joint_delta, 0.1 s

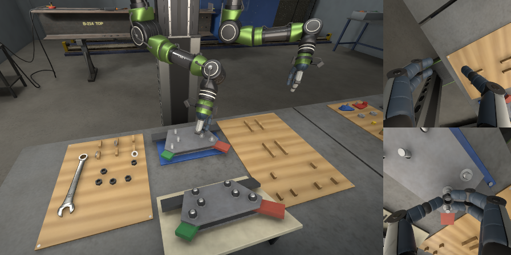R joints -37 3 81 -40 -76 -97, 455 -28 61, 0 0 -100, -77 63 0, 12, tips 0 -15 128, 12 14 130, -12 14 130. L joints 52 -6 108 40 -97 101, 349 452 164, -1 0 -100, 83 -56 0, 55, tips 0 37 146, 12 -35 146, -12 -36 146. Torso joints 843. Base. Camera 969 -243 537, -74 24 -63, 28 96 4

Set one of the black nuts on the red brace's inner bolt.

R502496492498511507497t500502499i500499499m500499500 L500500500500500500501i500500500m500500500 B500500500
